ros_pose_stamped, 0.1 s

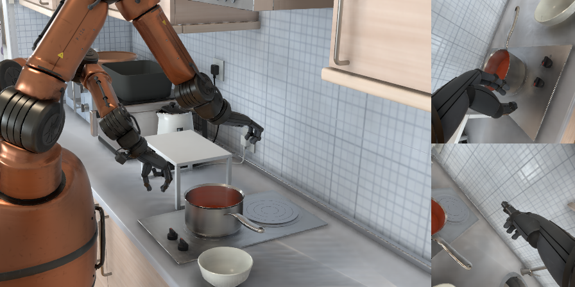R 530 -175 320, 21 3 -98, 98 7 21, 0, tips 55 80 67, 20 68 88, 4 70 93, -11 66 89. L 400 54 149, 2 9 -100, -93 37 2, 24, tips 13 -21 104, 20 -58 105, 5 -57 105, -8 -34 55. Camera -174 -1294 776, 47 82 -32, 87 -49 1
right_pose: {position: {x: 0.5296, y: -0.1749, z: 0.3203}, orientation: {x: 0.676, y: 0.730, z: 0.081, w: 0.068}}
right_gripper: {position: 0.0000}
right_thumb: {thumb_x: 0.0546, thumb_y: 0.0801, thumb_z: 0.0675}
right_index: {index_x: 0.0197, index_y: 0.0678, index_z: 0.0877}
right_middle: {middle_x: 0.0040, middle_y: 0.0704, middle_z: 0.0931}
right_ring: {ring_x: -0.0112, ring_y: 0.0658, ring_z: 0.0892}
left_pose: {position: {x: 0.4003, y: 0.0537, z: 0.1491}, orientation: {x: -0.561, y: 0.827, z: 0.032, w: 0.032}}
left_gripper: {position: 0.0242}
left_thumb: {thumb_x: 0.0130, thumb_y: -0.0208, thumb_z: 0.1043}
left_index: {index_x: 0.0201, index_y: -0.0580, index_z: 0.1053}
left_middle: {middle_x: 0.0054, middle_y: -0.0573, middle_z: 0.1054}
left_ring: {ring_x: -0.0084, ring_y: -0.0341, ring_z: 0.0550}

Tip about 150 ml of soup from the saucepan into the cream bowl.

right_pose: {position: {x: 0.5419, y: -0.1629, z: 0.2859}, orientation: {x: 0.666, y: 0.733, z: 0.104, w: 0.088}}
right_thumb: {thumb_x: 0.0545, thumb_y: 0.0801, thumb_z: 0.0674}
right_index: {index_x: 0.0198, index_y: 0.0683, index_z: 0.0884}
right_middle: {middle_x: 0.0040, middle_y: 0.0703, middle_z: 0.0931}
right_ring: {ring_x: -0.0114, ring_y: 0.0658, ring_z: 0.0894}
left_pose: {position: {x: 0.3888, y: 0.0784, z: 0.1681}, orientation: {x: -0.513, y: 0.858, z: 0.027, w: 0.028}}
left_gripper: {position: 0.0241}
left_thumb: {thumb_x: 0.0130, thumb_y: -0.0205, thumb_z: 0.1045}
left_index: {index_x: 0.0201, index_y: -0.0586, index_z: 0.1053}
left_middle: {middle_x: 0.0054, middle_y: -0.0572, middle_z: 0.1054}
left_ring: {ring_x: -0.0084, ring_y: -0.0338, ring_z: 0.0542}
